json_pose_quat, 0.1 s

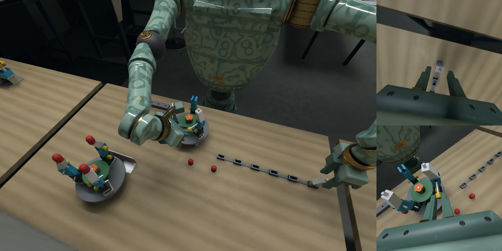R 501 -25 145, -62 35 -70, 49 87 0, 12. L 479 437 73, 0 0 -100, 100 1 0, 40. Base. Camera 825 109 615, -58 -23 -79, -35 94 -2
{"right": {"position": [0.501, -0.025, 0.145], "rotation": [0.372, -0.234, -0.893, -0.100], "gripper": 0.012}, "left": {"position": [0.479, 0.437, 0.073], "rotation": [0.003, 0.703, 0.712, 0.001], "gripper": 0.040}, "base": [0.000, 0.000, 0.000]}

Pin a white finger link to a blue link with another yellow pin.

{"right": {"gripper": 0.000}, "left": {"position": [0.479, 0.438, 0.073]}}
